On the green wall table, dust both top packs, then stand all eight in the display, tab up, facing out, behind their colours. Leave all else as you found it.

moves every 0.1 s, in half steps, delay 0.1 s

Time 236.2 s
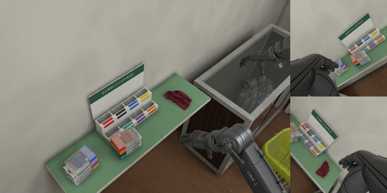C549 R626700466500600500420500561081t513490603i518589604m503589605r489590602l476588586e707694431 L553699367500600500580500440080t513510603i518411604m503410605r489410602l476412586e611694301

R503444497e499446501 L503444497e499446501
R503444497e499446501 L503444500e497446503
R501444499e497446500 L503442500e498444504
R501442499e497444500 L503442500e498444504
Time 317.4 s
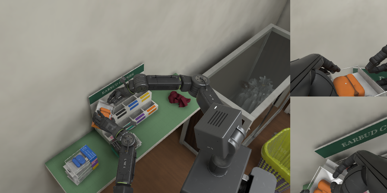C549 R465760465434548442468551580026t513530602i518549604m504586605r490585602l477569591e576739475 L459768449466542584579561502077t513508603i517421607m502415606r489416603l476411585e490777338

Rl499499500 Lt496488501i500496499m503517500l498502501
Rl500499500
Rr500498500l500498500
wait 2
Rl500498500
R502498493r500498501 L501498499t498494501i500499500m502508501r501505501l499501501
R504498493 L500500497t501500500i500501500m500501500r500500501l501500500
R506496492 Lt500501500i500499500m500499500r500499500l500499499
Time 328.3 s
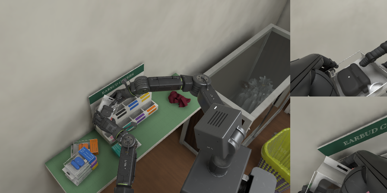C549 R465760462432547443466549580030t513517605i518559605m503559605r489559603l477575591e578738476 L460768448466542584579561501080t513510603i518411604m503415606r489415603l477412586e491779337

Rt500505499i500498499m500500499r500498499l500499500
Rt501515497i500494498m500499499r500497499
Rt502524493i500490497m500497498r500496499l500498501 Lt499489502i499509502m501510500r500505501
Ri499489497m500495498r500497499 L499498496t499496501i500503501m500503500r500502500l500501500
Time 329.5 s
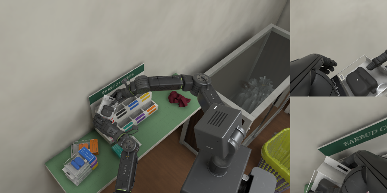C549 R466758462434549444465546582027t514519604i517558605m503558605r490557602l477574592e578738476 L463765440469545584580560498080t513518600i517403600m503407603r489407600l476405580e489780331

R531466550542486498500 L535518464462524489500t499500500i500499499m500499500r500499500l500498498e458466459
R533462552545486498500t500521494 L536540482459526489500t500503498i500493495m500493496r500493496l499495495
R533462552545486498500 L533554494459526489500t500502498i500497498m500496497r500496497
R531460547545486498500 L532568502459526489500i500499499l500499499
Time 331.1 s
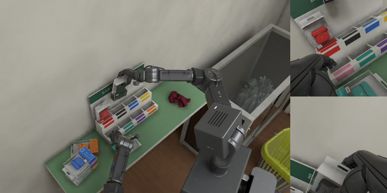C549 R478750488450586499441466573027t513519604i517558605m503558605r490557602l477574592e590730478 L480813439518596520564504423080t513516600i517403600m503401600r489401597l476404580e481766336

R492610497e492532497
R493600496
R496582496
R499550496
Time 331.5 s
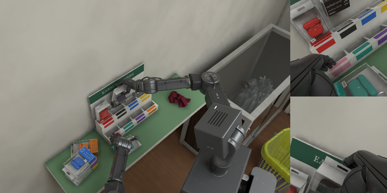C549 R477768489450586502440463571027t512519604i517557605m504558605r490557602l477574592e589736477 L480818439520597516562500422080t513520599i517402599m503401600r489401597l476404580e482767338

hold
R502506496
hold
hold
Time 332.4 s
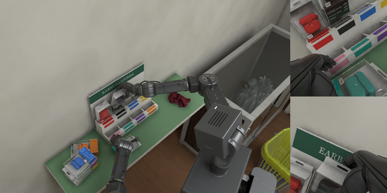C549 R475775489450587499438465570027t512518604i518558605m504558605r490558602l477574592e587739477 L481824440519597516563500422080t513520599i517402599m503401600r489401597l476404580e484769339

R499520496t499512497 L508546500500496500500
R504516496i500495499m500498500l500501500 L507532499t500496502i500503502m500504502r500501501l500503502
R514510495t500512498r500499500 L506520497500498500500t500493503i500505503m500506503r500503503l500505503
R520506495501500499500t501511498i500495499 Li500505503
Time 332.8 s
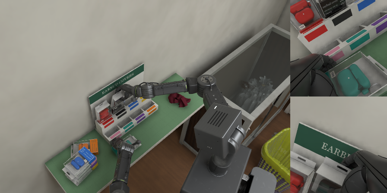C549 R474778489450587498437465570027t512518604i518557605m504558605r490558602l477575592e586740476 L482832440519597516565500424080t513518599i517403600m503403601r489402597l476406581e487772341

R514508497500500494500 L501504499t500496502i500506503m500505503r500505503l500505504
R500512500497500489500r500498499 Lt500499501i500505503m500505503r500506503l500505504
R483520502495502483500 Li500505502r500506503
R472528502495502480500 Lt500499501i500499500m500505501r500505502l501500500
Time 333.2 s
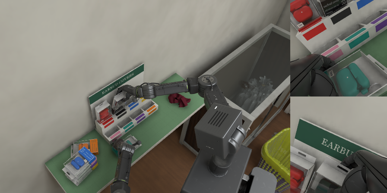C549 R476780489453588498436468570028t512518604i518558605m504558605r490558602l477575592e587740477 L482833440519597516565500424080t513514602i517409603m503409605r489407601l476411585e488773341

R469532505493502481500m500498499 Lt500500499m500505500r500505501l500499499
R473530506493500484500r500499500 Lr500505500
R481524507495500489500 Li500501500m500505500r500505500
R490518504 Lt499501500m500505500r500504500l500499499
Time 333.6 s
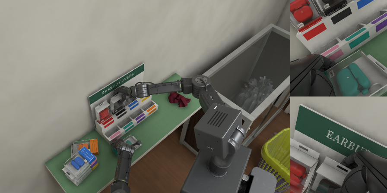C549 R471786490463593494434478571028t512518604i518558605m504558605r490558602l477575592e580741476 L482833440519597516565500424080t514515601i517407603m503414605r489414602l476411585e488773341

Lt499505497i500503501m500499500
Lt499500499i500504502m500499500r500501500
Lt500493501i500506502m500500501
Lt500494502m500502500r500501500
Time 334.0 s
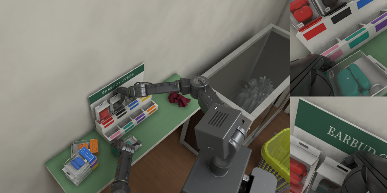C549 R471788491464593494433479572027t512518604i518558605m504558605r490558602l477575592e577741475 L482833440519597516565500424080t513519598i517410604m503414605r489416602l476410584e488773341

Lt500497501i500503501
Lm500501500r500502500
hold
Lt499496502
L501500499
hold
Rt501510498
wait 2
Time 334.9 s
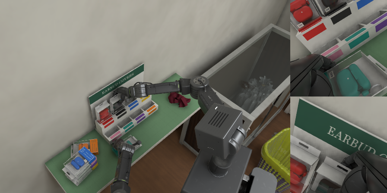C549 R471788491464593494433479572027t513518604i518558605m504558605r490558602l477575592e577741475 L483833440519597516565500424080t513519598i517411604m503415606r489416602l476410584e488773341

hold
L501500499
hold
hold
Lt500496502i500502501
L501500499
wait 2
R499500499t501505499i500497499 L500498497t500498501i500502500r500501500
R496498498t499500500i500499500m500499500r500499500 Lt501500500i500499500r500499500
Rt500499500i500501500m500501500r500501500l500501500 Lt500501499m500499500l500499499
R496492498t500499500i500502500m500503500r500503500l500502499 L499496499t500501499i500497499m500497500r500498500l500498499
R497468497t500499500i500503500m500504500r500504500l500503499 Lt500502499i500496498m500496500r500497500l500497498
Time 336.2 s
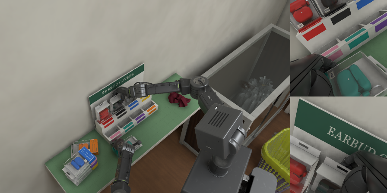C549 R470787491464593494433479572030t513515605i518558605m503557605r490558602l477575592e577741475 L483832440519597516565500424080t513521597i518410604m503415606r489416602l476409583e488773341

R500436494497500500500t500501500i500501500m500502500r500501500l500501500 L497490497t500502498i500496498m500496500r500496500l500497498
R507410490489506503500t500496500i500506500m500510500r500506500l499506498e511458509 L496466493t500506496i500489493m500489495r500489497l500493494
R513402482480510505500t500498500i500503500r500503500l500504498e514458509 L495434491t500506496i500490494m500488494r500489496l500495496
R518414472472516508500t500493500i500509500m500516499r500509500l500507497 L495404491t500506496i500489493m500488493r500486492l500495496
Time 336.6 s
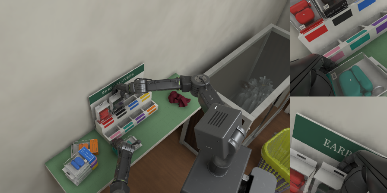C549 R470778490463593491435481574035t513513605i518562605m503560605r490563602l476578591e578738476 L482829440519597516565500424080t513525594i517406602m503407604r489408601l476404579e487772341

R519430462464520509500t500499500i500502500m500508500r500502500l500502499 L493396493501498501500t500502499i500498498m500497498r500495497l500501501
R518448458460522510500t500495500i500507500m500506500r500507500l500505498 L497434494t500497503i500500499
R515460458457522510500t500498500i500503500m500500501r500503500l500501499 L496482496500500500500i500500499
R509468461457520510500t500496500i499506500m500501500r500505500l500502499 L500512497t500496503i501498498l500501501
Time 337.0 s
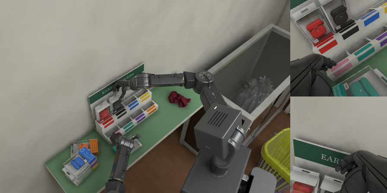C549 R473767484456587478445493583048t513509605i518568605m503572605r489569602l476583588e581734477 L481816439518597517566501425080t513526594i517404601m503401600r489400597l476403579e482767338

R508472465457520510500i499503500r500503500 Lt500495503i501497497
R502472468457520510500t500497500i500503500m500502500r500504500l500500501 Li500498498
R501472469457520510500i500502500r500502500 Lt502497502i500495497
R496472470456520512500l500498501
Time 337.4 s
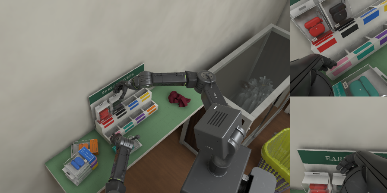C549 R473762478448577463455511589054t513506605i518573605m503573605r489573602l476584588e583734477 L481818439518597516565500424080t513521597i517405602m503402600r489401597l476404579e483768339

R495472472456518512500l500498501 Lt500499501i500495497
R495470474456518512500l500498501 Lt498499500
R495468474457518510500l500497501
R496466473457518510500l500497501e500498500 Lt499500500
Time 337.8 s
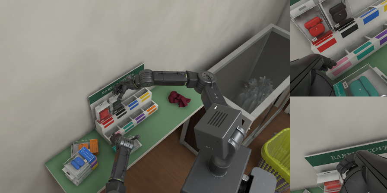C549 R472757474438562452463531588056t513505605i518574605m503573605r489574602l477580590e583734477 L481818439518597516565500424080t513519598i517403601m503402600r489401597l476404579e483768339

R499466473460518510500l500497501e503498500
R502474479472512508500l500498501e503498500
Rl500498501e500500500
R502494493
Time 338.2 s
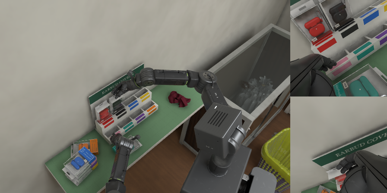C549 R472752470431548447469547583056t513505605i518574605m503573605r489574602l477577591e584734477 L481818439518597516565500424080t513519598i517403601m503402600r489401597l476404579e483768339

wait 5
R502498496
hold
hold
L506530497
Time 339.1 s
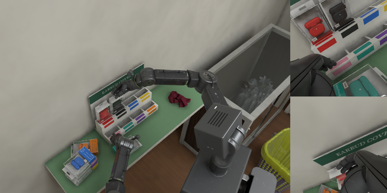C549 R472752470430547446469548582056t513505605i518574605m503573605r489574602l477576592e584734477 L481818439518597516565500424080t513519598i517403601m503402600r489401597l476404579e483768339

L511558497
L514572497e524526510
L513562496501500499500
L510546496
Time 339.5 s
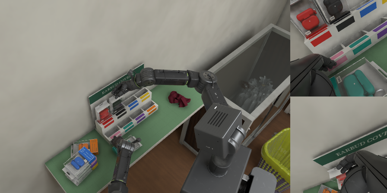C549 R472752470430547446469548582056t513505605i518574605m503573605r489574602l477576592e584734477 L482826439519597516565500424080t513519598i517403601m503402600r489401597l476404579e485771339

L509534495t500497502i500506503m500503502r500503502l500503502
L507522496t500495503i500512505m500505503r500505503l500505504
Lr500505503
L503504497t500496502i501503501m500505503r500505503l500505504
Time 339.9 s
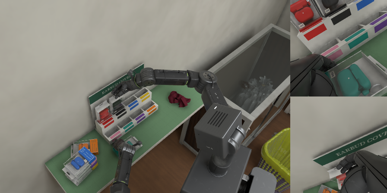C549 R472752470430547446469548582056t513505605i518574605m503573605r489574602l477576592e584734477 L484832439519597516565500424080t513517600i517411604m503405602r489404599l477407582e488773340

R502498496 Lt500502499m500505503r500505503l500505504
Lm500505502r500505502l500506504
Lt500501499m500505501r500506501
Lm500505500r500506500
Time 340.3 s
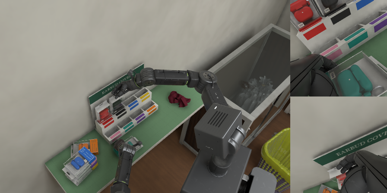C549 R472752470430547446469548582056t513505605i518574605m503573605r489574602l477576592e584734477 L484832439519597517565500424080t513519599i518412605m503411605r489410602l477413586e488773340

Lm500505500r500505500l500503502
Lm500505500r500505500l499500500
Lm500505500r500505500l500499500
Lm500505500r500505500
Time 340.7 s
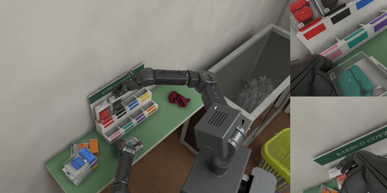C549 R472752470430547446469548582056t513505605i518574605m503573605r489574602l477576592e584734477 L484832439519597517565500424080t513519599i518413605m503417605r489417602l476415587e488774340

Lm500505500r500505500
Lm500505500r500505500
Lt500497501i499500500m501500500r500501500l500501500
Lt500492503i500502501m500501500r500501500
Lt500488504i500504501m500501500l500501501
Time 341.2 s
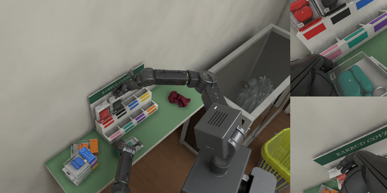C549 R472752470430547446469548582056t513505605i518574605m503573605r489574602l477576592e584734477 L484833439519597517565500424080t513519599i518414605m503421605r489421602l477415587e488774340

Lt499483505i500508502m500505500r500503500l499502501
Lt497480505i499512503m500508500r500505501
L501496499t496482504m500510500r501506501l500501500
L501494499t495482503l500496498
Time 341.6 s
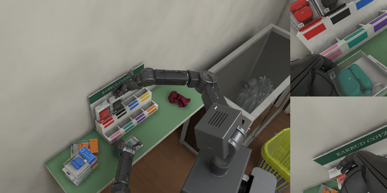C549 R472752470430547446469548582056t513505605i518574605m503573605r489574602l477576592e584734477 L484832439519597516565500424080t515514601i518414605m503419605r489419602l477416588e488773340

L501486499l500495497
L500472497t495482503i500513503r501505500
L500454497506498503500m501511500l500501500
L499438496511492506500t494483502i500514503m501512499r501506501l500502501
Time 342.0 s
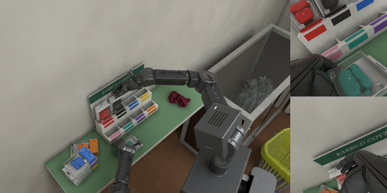C549 R472752470430547446469548582056t513505605i518574605m503573605r489574602l477576592e584734477 L484831439519597516565500424080t514513602i517413605m503418605r489418602l477413586e487773340

L497426497521484508500
L492418497528478509500t494483502r501507501l499502501e491504473
L484414501534476512500e493506476
L480412505535474514500
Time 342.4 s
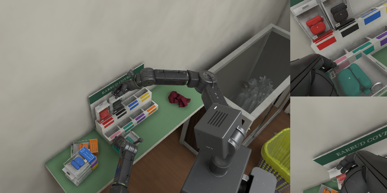C549 R472752470430547446469548582056t513505605i518574605m503573605r489574602l477576592e584734477 L483820439514595527570509430080t514513602i517413605m503418605r489418602l477415587e485773336

L474414508538474514500t493485502i500515503r501506501
L470414509538476514500
L464416509538476514500
L462416509538476514500e507508499
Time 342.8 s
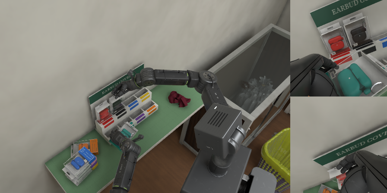C549 R472752470430547446469548582056t513505605i518574605m503573605r489574602l477576592e584734477 L478805442502589547578528444080t514513602i517414605m503418605r490418603l477415588e485775332

L462416509539476512500e507508502
L460416508539478512500
L462418506539478512500t492485502l500501501
L462420506541478514500
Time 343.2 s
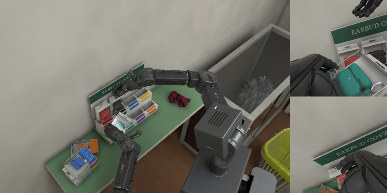C549 R472752470430547446469548582056t513505605i518574605m503573605r489574602l477576592e584734477 L471791444489576564582543462080t513513602i517415605m503418605r490418603l477415588e486776332

L463422508541480514500
L464424509541480514500t494486502i501513503l500499500e515506519
L467426506541482514500
L470430506539482512500
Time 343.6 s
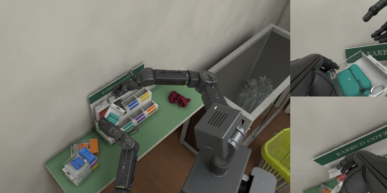C549 R472752470430547446469548582056t513505605i518574605m503573605r489574602l477576592e584734477 L465778446476559577582555483080t511514602i518415605m503418605r490418603l477414587e489778334

L479446504532486511500t497486502i499515503l499501501
L489466500520492506500
hold
Lt498487502m500513500l499500500
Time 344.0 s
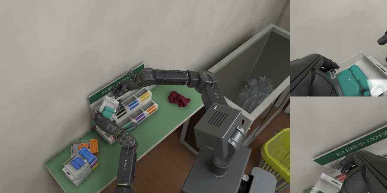C549 R472752470430547446469548582056t513505605i518574605m503573605r489574602l477576592e584734477 L460768448466543584579561501080t511514602i518415605m504418605r490418603l477414587e491779337

L500498497
hold
Lt499487502r500506501l500498499
R500500497500500503500
R497508497
